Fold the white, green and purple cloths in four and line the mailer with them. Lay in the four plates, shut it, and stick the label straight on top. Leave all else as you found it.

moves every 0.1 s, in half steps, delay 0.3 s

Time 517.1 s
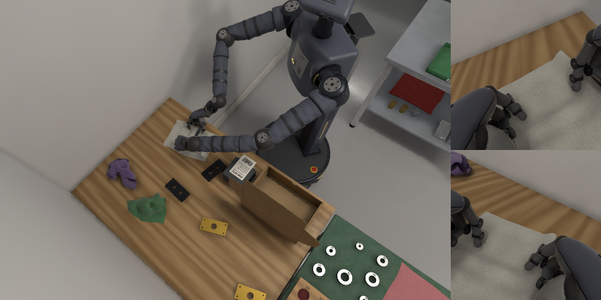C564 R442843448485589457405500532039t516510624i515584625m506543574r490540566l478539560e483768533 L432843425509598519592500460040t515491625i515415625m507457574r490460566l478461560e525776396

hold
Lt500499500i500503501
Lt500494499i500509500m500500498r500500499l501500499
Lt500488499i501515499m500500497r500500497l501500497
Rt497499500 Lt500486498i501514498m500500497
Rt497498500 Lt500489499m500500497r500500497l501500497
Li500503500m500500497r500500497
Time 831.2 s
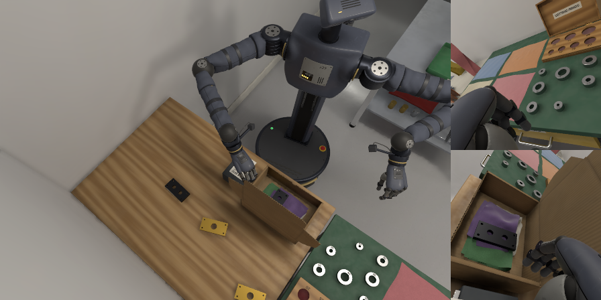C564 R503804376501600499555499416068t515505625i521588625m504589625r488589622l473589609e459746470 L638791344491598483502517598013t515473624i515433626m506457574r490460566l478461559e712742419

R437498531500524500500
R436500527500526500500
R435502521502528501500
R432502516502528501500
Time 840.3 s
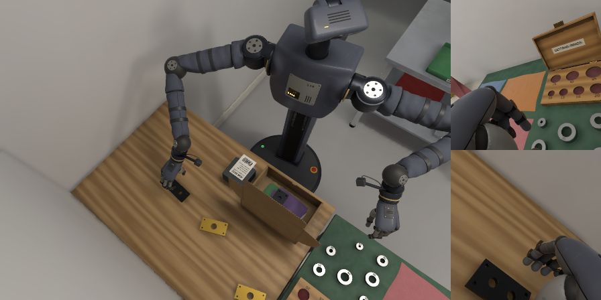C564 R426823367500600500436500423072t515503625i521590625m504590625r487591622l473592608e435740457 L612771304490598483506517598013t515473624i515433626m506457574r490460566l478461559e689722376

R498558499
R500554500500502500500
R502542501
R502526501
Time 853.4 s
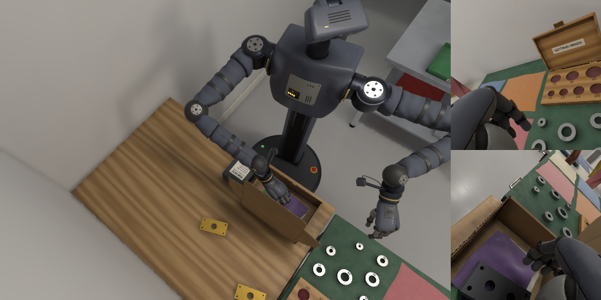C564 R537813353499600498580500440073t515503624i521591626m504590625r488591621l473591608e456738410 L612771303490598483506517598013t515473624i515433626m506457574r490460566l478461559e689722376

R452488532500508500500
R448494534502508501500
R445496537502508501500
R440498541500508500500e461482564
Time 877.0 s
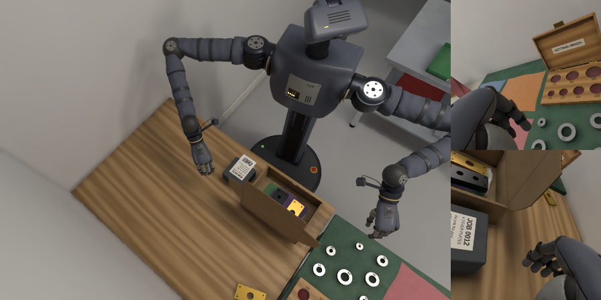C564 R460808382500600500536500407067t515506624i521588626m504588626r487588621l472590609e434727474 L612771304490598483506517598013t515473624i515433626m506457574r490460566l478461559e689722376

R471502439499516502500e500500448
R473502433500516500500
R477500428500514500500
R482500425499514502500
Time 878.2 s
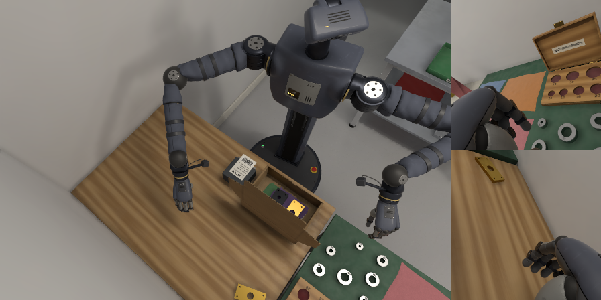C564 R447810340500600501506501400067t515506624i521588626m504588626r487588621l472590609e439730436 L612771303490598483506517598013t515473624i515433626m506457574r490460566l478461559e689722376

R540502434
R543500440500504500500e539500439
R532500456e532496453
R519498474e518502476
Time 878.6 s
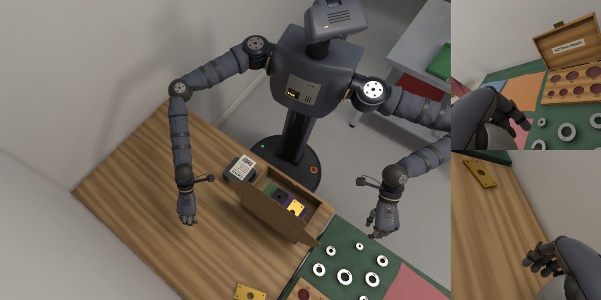C564 R453811326500600500503500400067t515506624i521588626m504588626r487588621l472590609e445732423 L612771304490598483506517598013t515473624i515433626m506457574r490460566l478461559e689722376

R508500491
hold
hold
hold
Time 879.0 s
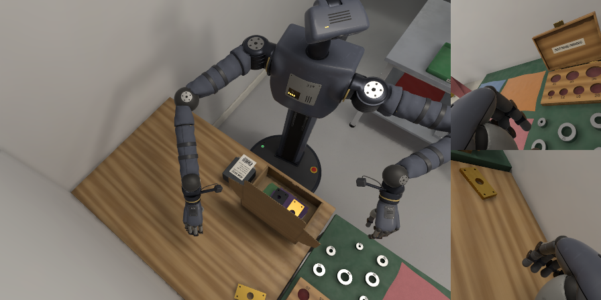C564 R459811319500600501501501400067t515506624i521588626m504588626r487588621l472590609e450732416 L612771303490598483506517598013t515473624i515433626m506457574r490460566l478461559e689722376

hold
R499500502
R497500503 L502500501 B500500502
R496500505 L503500503 B501500503
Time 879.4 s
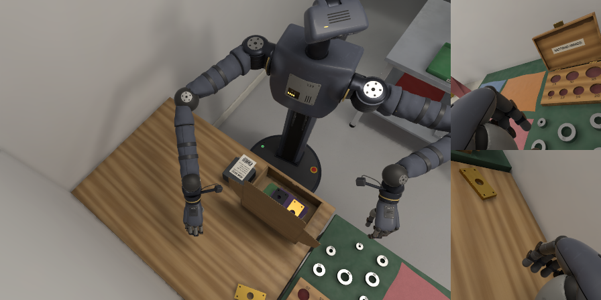C564 R458811319500600500501501400067t515506624i521588626m504588626r487588621l472590609e450732416 L612771304490598483506517598013t515473624i515433626m506457574r490460566l478461559e689722376

R498500506500502500500 L506500502500498500500 B501500505
R496500507 L507500501 B502500506
R495500509 L507500501 B502500507
R492500512500502500500 L506500502 B502500508
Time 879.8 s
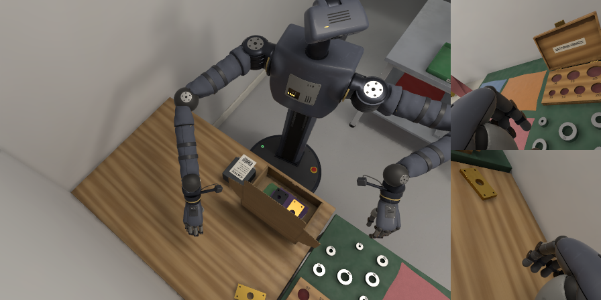C564 R459811319500600500501500400067t515506624i521588626m504588626r487588621l472590609e450732416 L614771304490598483505517598013t515473624i515433626m506457574r490460566l478461559e690722377

R489500517 L505500504 B502500509
R486498520500504500500 L505498504500498500500 B503500511
R485500521 L506500502 B503500512
R483500520500504500500 L504500501 B503500513
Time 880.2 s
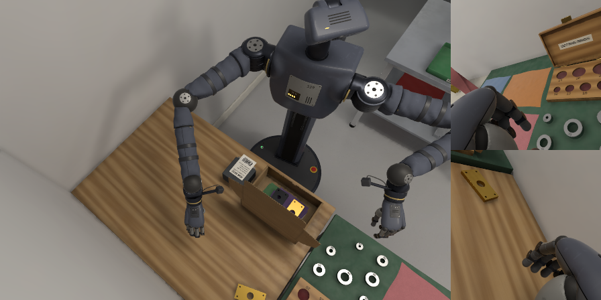C564 R460811318500600500503500400067t515506624i521588626m504588626r487588621l472590609e448732415 L618771304491598483502517598013t515473624i515433626m506457574r490460566l478461559e692721380

R481500523500506500500 L504500501 B503500513
R480498527500506500500 L504500501 B504500514
R477500530500504500500 L506500502500498500500 B504500515
R476502532500506500500e481490529 L505500504 B504500517
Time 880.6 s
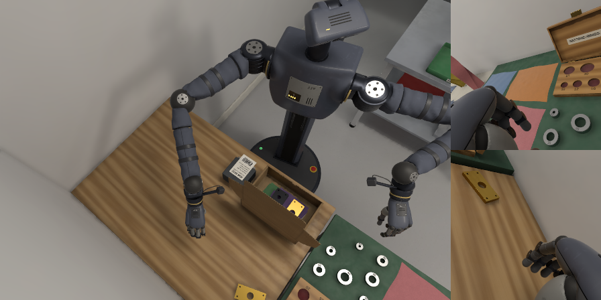C564 R461811317500600500503500400067t515506624i521588626m504588626r487588621l472590609e446730413 L624771305492598483498517598013t515473624i515433626m506457574r490460566l478461559e694721385

R474502533500506500500e481488529 L505500504 B505500518
R473498535500506500500e481488529 L506498502 B505500518
R470500535500508500500 B505500519
R468500538500508500500 L503500503500498500500 B505500520
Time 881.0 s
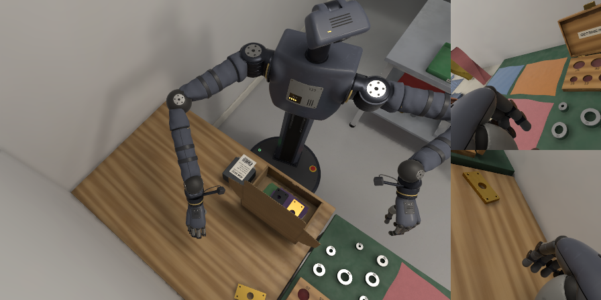C564 R461811317499600500504500400067t515506624i521588626m504588626r487588621l472590609e443729411 L632771307493598482492517598013t515473624i515433626m506457574r490460566l478461559e697721390

R468500541501506498500 L503500503 B506500521
R467500543500508500500 L503500503 B506500521
R467500543502508501500 L504500501 B506500522
R465500544502508501500 B505500523
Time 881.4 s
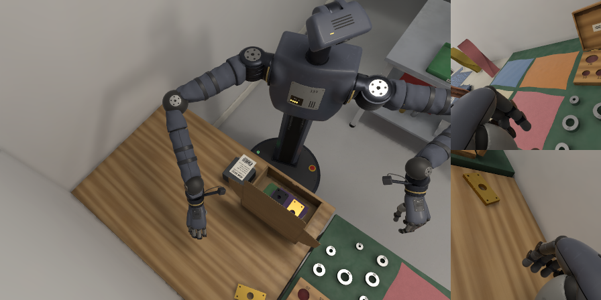C564 R462811316500600500504500400067t515506624i521588626m504588626r487588621l472590609e440727409 L640771309494598482485517597013t515473624i515433626m506457574r490460566l478461559e700720396

R463498544500508500500 L503500503 B506500524
R462500549500510500500 L503500503 B506500524
R459500549500510500500 L502500501 B506500524
R459502549501510498500e479494550 L500500500500498500500 B506500524
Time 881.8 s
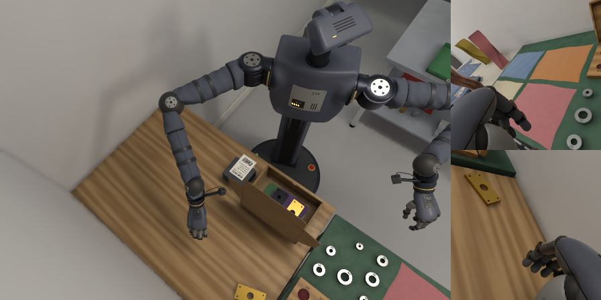C564 R462811316499600500504500400067t515506624i521588626m504588626r487588621l472590609e437727407 L650771312495598481478517596013t515473624i515433626m506457574r490460566l478461559e702720404

R459500549501510498500e479490553 B507500524
R459500549500510500500e479494556 L502498501 B507500525
R457500550500510500500 B506500525
R459500552502510501500 L502500501 B506500526
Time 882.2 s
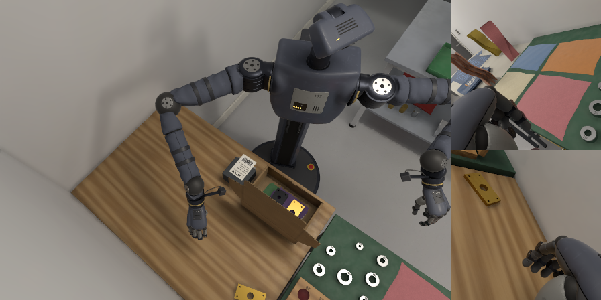C564 R462811316500600500504500400067t515506624i521588626m504588626r487588621l472590609e434726406 L659771316497598481471517594013t515473624i515433626m506457574r490460566l478461559e704720411

R458500553502510501500 B507500525
R458500553500510500500 L502500501 B507500525
R456500552501510498500 B507500525
R457500550501510498500 B506500525
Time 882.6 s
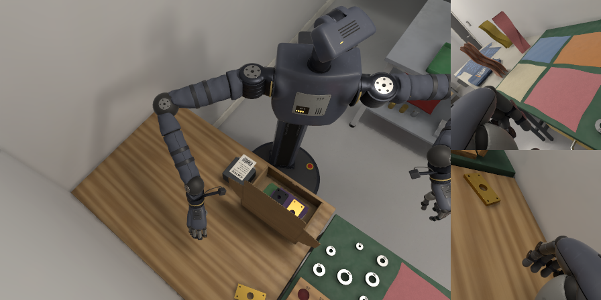C564 R462811316499600500504500400067t515506624i521588626m504588626r487588621l472590609e432726405 L668771320498598481464517592013t515473624i515433626m506457574r490460566l478461559e706720419

R457500550500510500500 B506500525
R458500553500510500500 B506500525
R457500550500510500500 B507500524
R459502549500510500500 L498500499 B507500524
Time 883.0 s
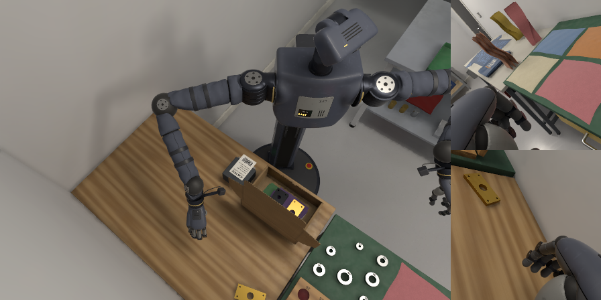C564 R462811316500600500504500400067t515506624i521588626m504588626r487588621l472590609e431727406 L677771325500598481457517589013t515473624i515433626m506457574r490460566l478461559e707720427

R459502549500510500500 L497500497 B506500523
R459500549502508501500 L497500497 B506500523
R460498547502508501500 L498500499 B506500522
R461500546500510500500 B506500522
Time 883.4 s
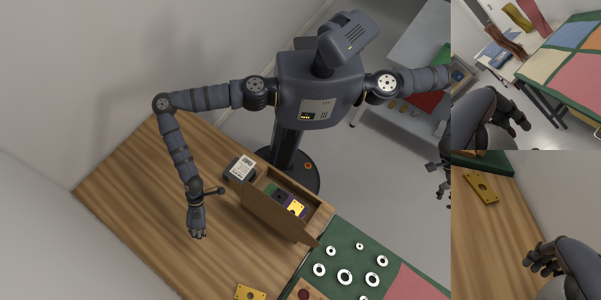C564 R461811316500600500503500400067t515506624i521588626m504588626r487588621l472590609e432727406 L684771330501598481451517585013t515473624i515433626m506457574r490460566l478461559e708720434

R463502544500510500500 L500500497 B505500521
R463500544500508500500e502504557 L497500497500502500500 B505500520
R464500543501508498500e501506558 L497500497 B505500520
R467500543501508498500 B505500519
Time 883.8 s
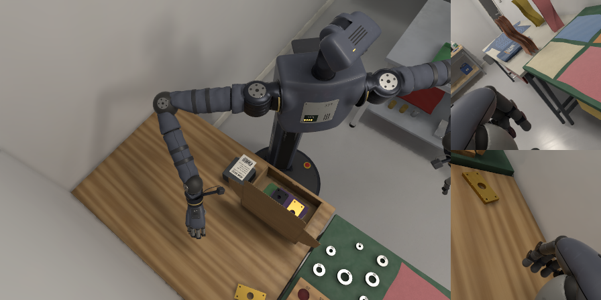C564 R461811317499600500503500400067t515506624i521588626m504588626r487588621l472590609e433726407 L691771335502598481445517582013t515473624i515433626m506457574r490460566l478461559e708720439

R468500541500508500500 L498500499 B505500518
R468500538500508500500 L497500495 B504500517
R470500535500508500500 B504500516
R472500534500508500500 L497500497500502500500 B504500515
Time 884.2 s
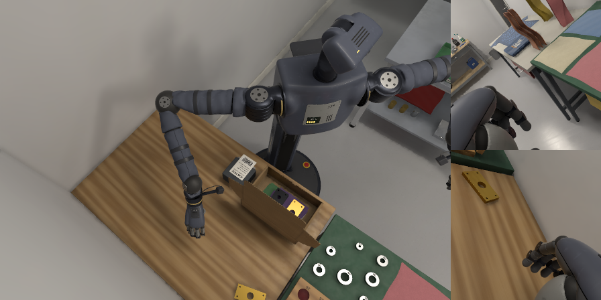C564 R460811318500600500503500400067t515506624i521588626m504588626r487588621l472590609e435727409 L696771340503598481441517579013t515473624i515433626m506457574r490460566l478461559e708720445

R472500534500506500500 L495498496 B504500514
R474500531500506500500 L497500495 B503500513
R477500528500506500500 L497500495 B503500511
R478500526500506500500e505500531 L498500496 B503500510
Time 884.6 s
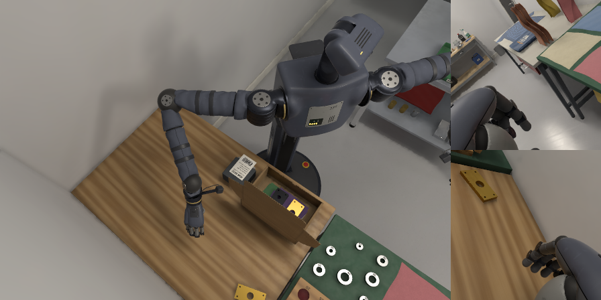C564 R459811318500600500502500400067t515506624i521588626m504588626r487588621l472590609e437725410 L700771343504598481438517577013t515473624i515433626m506457574r490460566l478461559e707721448

R479500524e505502528 L498500496500502500500 B503500509
R482500521502504501500e503496521 L498500496 B502500509
R485500518502504501500e503494518 L497500497 B502500508
R487500515500504500500 L497500497 B502500506
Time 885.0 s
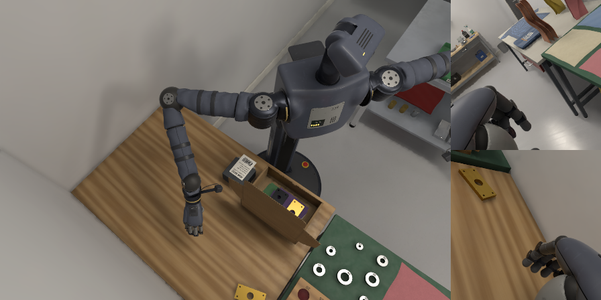C564 R458811319500600500501500400067t515506624i521588626m504588626r487588621l472590609e439725411 L702771345504598481436517575013t515473624i515433626m506457574r490460566l478461559e707721450

R488500514 L497500495500502500500 B501500504
R490500512500502500500 L496500492 B501500503
R491500511500502500500 L495498493 B501500502
R495500506500502500500 L497498495
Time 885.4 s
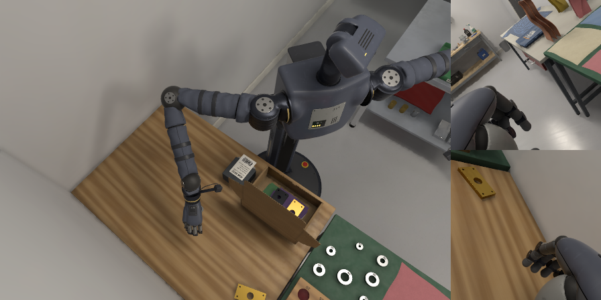C564 R457811320499600500501500400067t515506624i521588626m504588626r487588621l472590609e440724412 L703771346505598481436517574013t515473624i515433626m506457574r490460566l478461559e707721452

R496500505 L498500496500502500500
L498500496
R497500503
hold
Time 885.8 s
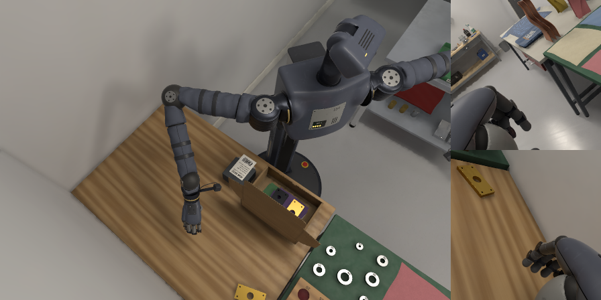C564 R457811321499600500500500400067t515506624i521588626m504588626r487588621l472590609e440723413 L703771345504598481436517575013t515473624i515433626m506457574r490460566l478461559e708722451

R497500500
hold
hold
R504500493t500497500i500503500m500503500r500503500l500503499
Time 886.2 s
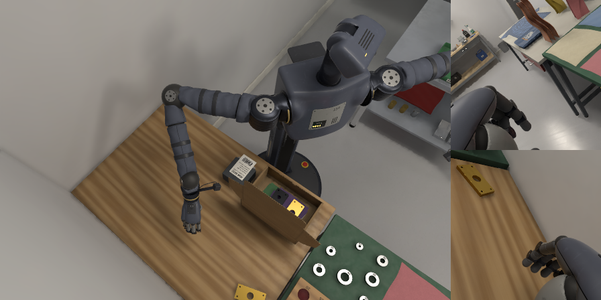C564 R456811321499600500500500400067t515506624i521588626m504588626r487588621l472590609e441723413 L703771345504598481436517575013t515473624i515433626m506457574r490460566l478461559e708722450

R509500484500502500500
R517502467
R526506454500504500500
R528508445500506500500
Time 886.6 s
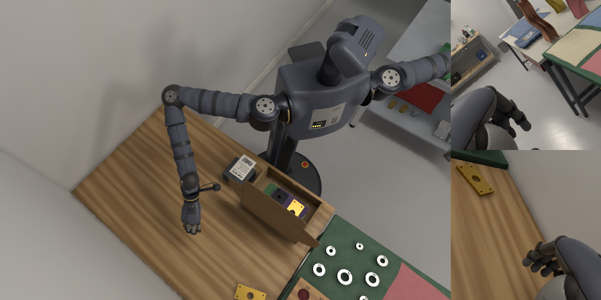C564 R457811320499600500499500400071t515504624i521590626m504590626r487590621l472592608e440724412 L703771345504598481436517575013t515473624i515433626m506457574r490460566l478461559e708722450

R528506442
R530506446500504500500
R533506449500506500500
R533506449498506499500
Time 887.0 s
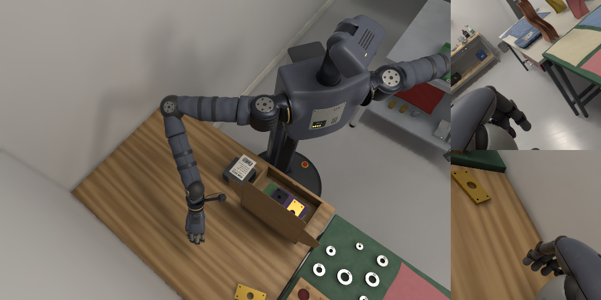C564 R462813308500600500496500400072t515503624i521591626m504591626r487591621l472593608e439728400 L703771344504598481436517575013t515473624i515433626m506457574r490460566l478461559e708722450

R533506449498506499500
R533508452500506500500e508488426
R534510453500506500500
R534510453500506500500
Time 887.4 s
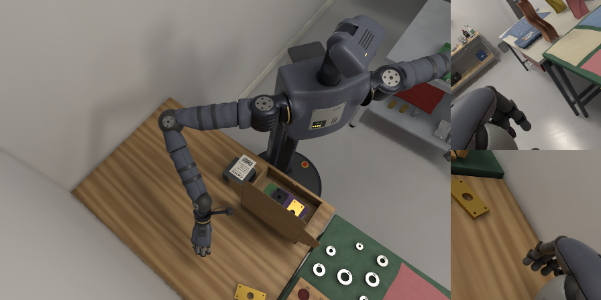C564 R469814297500600500492500400072t515503624i521591626m504591626r487591621l472593608e439729386 L703771345504598481436517575013t515473624i515433626m506457574r490460566l478461559e708722450

R534508453499506502500
R533510455499506502500
R535512456500506500500
R537510456500506500500
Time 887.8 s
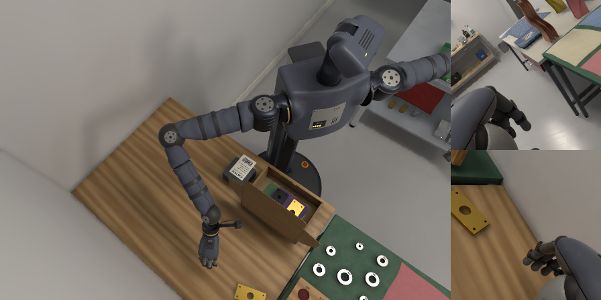C564 R476816287500600500487500401072t515503624i521591626m504591626r487591621l472593608e442727370 L703771344504598481436517575013t515473624i515433626m506457574r490460566l478461559e708722450

R539510454500506500500
R537512456500506500500e531508445
R538512458500506500500e531516451
R538514458499506502500e533514452
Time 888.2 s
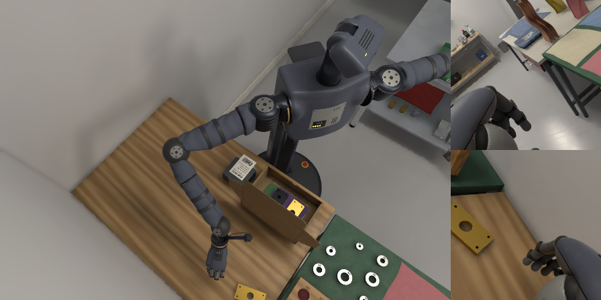C564 R484819277500600500483500402072t515503624i521591626m504591626r487591621l472593608e448727356 L703771344504598481436517575013t515473624i515433626m506457574r490460566l478461559e708722450

R538516458498506499500e537510450
R539518460498506499500e541508448
R542518460500508500500
R542518460499508502500
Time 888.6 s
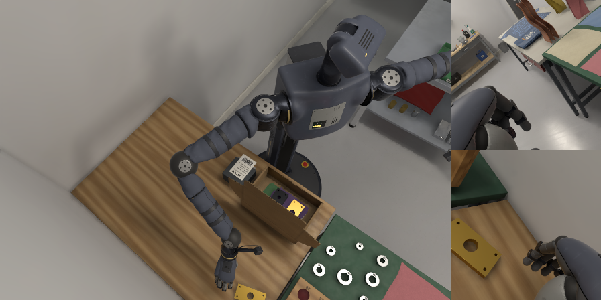C564 R492822268500600500478500402072t515503624i521591626m504591626r487591621l472593608e455730345 L703771345504598481436517575013t515473624i515433626m506457574r490460566l478461559e708722450

R542520460499508502500
R541522461500506500500
R539518463500506500500
R529514472500506500500
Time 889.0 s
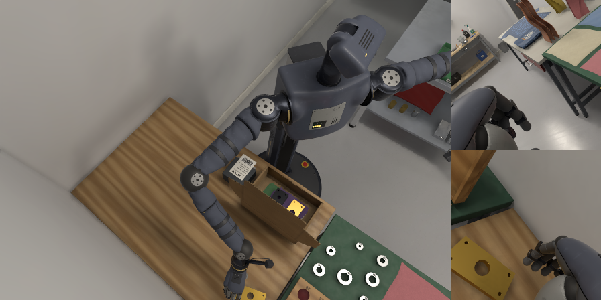C564 R501826259500600500473500404072t515503624i521591626m504591626r487591621l472593608e465733334 L703771344504598481436517575013t515473624i515433626m506457574r490460566l478461559e708722450

R519508484
R508504494
hold
hold
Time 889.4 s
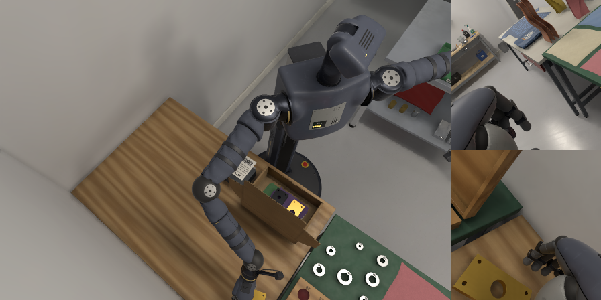C564 R507829252500600500469500405072t515503624i521591626m504591626r487591621l472593608e473736328 L703771344504598481436517575013t515473624i515433626m506457574r490460566l478461559e708722450

hold
R500506500
R501516498
R500528497
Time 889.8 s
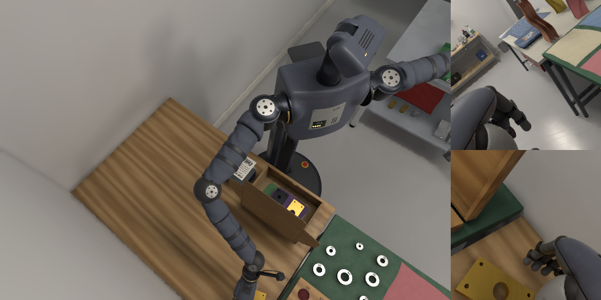C564 R508830252500600500469500405072t515503624i521591626m504591626r487591621l472593608e473736328 L703771345504598481436517575013t515473624i515433626m506457574r490460566l478461559e708722450

R497538497
R498544499e521520491
R501544498
R501532498
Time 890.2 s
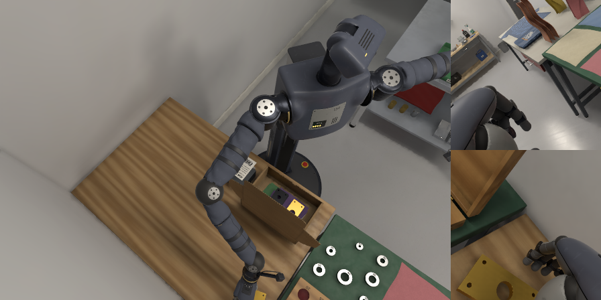C564 R507835252500600500469500405072t515503624i521591626m504591626r487591621l472593608e475739327 L703771345504598481436517575013t515473624i515433626m506457574r490460566l478461559e708722450

R500520500
hold
hold
hold
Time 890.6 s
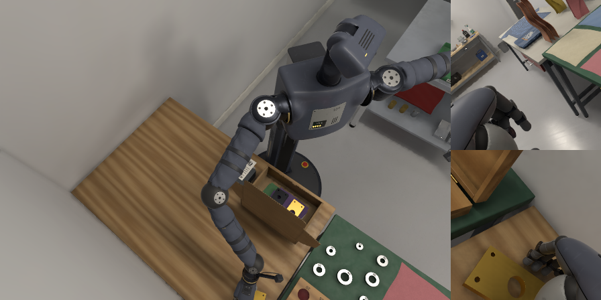C564 R508843252500600500469500405072t515503624i521591626m504591626r487591621l472593608e479743326 L703771344504598481436517575013t515473624i515433626m506457574r490460566l478461559e708722450

R500500500
Rt500504500i500498500m500496500r500495500l500496501
Rt500505500i500497500m500495500r500494500
Rt500505500m500495500r500494500l500494501
Rt500505500i500497500m500495500r500495500l500494500
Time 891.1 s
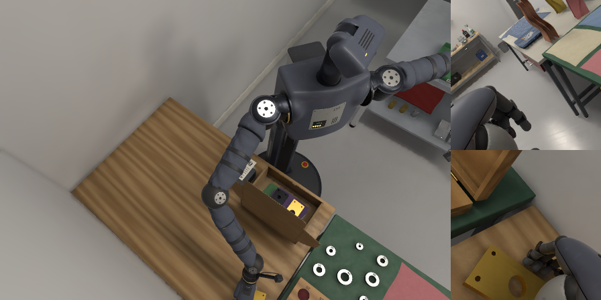C564 R508843252500600500469500405071t515504624i521590626m504590626r487589621l472591608e479743326 L703771344504598481436517575013t515473624i515433626m506457574r490460566l478461559e708722450

Rt500504500i500497500m500495500r500495500l500495500
Rt500504500i500497500m500495500r500495500l500496500
Rt500504500i500497500m500495500r500500501l500495500
Rt500499500i500497500m500499500r500501500
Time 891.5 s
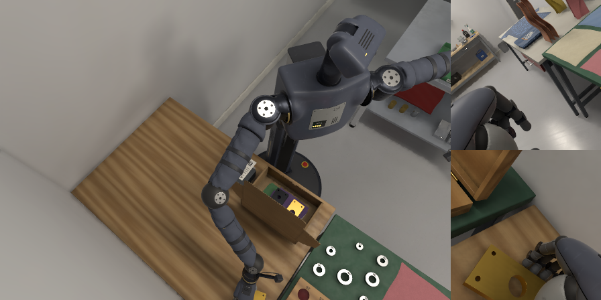C564 R508843252500600500469500405059t515510624i521586626m504583626r487582621l472583609e479743326 L703771344504598481436517575013t515473624i515433626m506457574r490460566l478461559e708722450

Ri500496500l500496500
Ri500496500l500495500
Ri500496500l500495500
Rt500506500i500498499m500498499r500499500l500502500
Rt501518498i500492499m500495499r500498500
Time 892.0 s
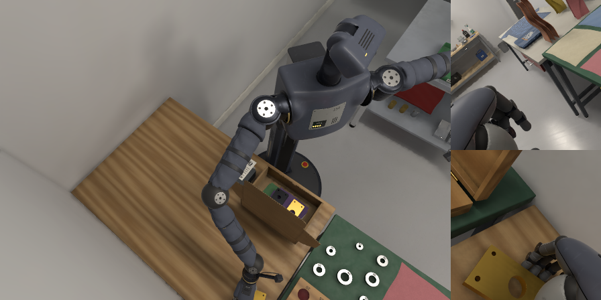C564 R508843252500600500469500405057t515510624i521582626m504582626r487582621l472577609e479743326 L703771344504598481436517575013t515473624i515433626m506457574r490460566l478461559e708722450

Rt502529495i500486498m500492498r501496500
Rt502532493i500483497m500491498r501496500
Rt502532493i500481497m500488498r500496500l500498500
Rr500496500
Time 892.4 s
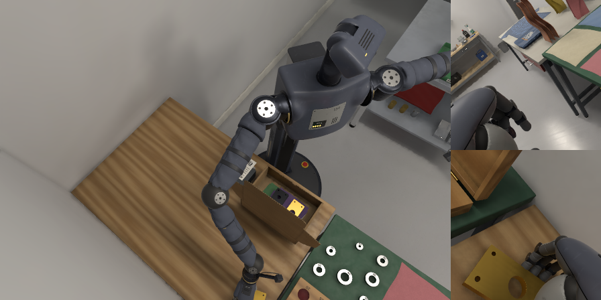C564 R508843252500600500469500405053t515513624i521580625m504581625r487581621l472578609e479743326 L703771345504598481436517575013t515473624i515433626m506457574r490460566l478461559e708722450

R500498500
R500490500t501532493i499481497r500496499
R498478499
R498460499499502502500
R497448500
R494450508500500500500
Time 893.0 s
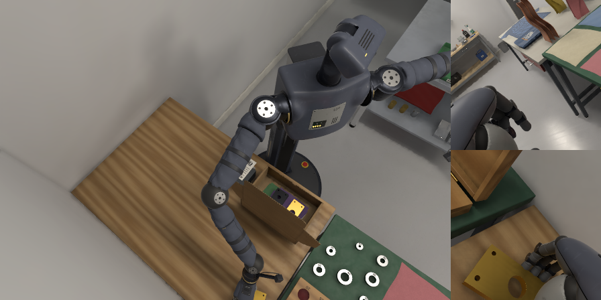C564 R508841251500600500469500405052t516513624i521580625m503580626r487579621l472576609e478742326 L703771344504598481436517575013t515473624i515433626m506457574r490460566l478461559e708722450

R487462512500498500500e473472514
R476474522500496500500e468476520
R467480533500494500500e457480529
R458484543501492498500e449482538
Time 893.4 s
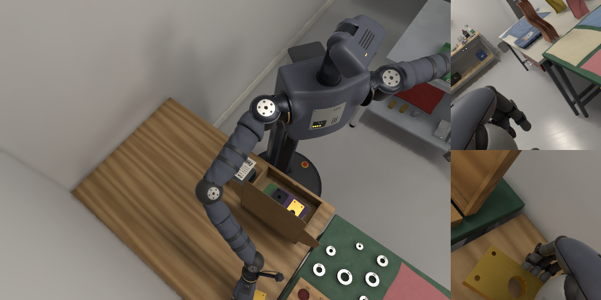C564 R506831253499600499469499405052t516513624i521580625m503580626r487579621l472576609e473737328 L703771344504598481436517575013t515473624i515433626m506457574r490460566l478461559e708722450

R455486551501492498500
R449484554500490500500
R447486557500490500500
R447486557500490500500
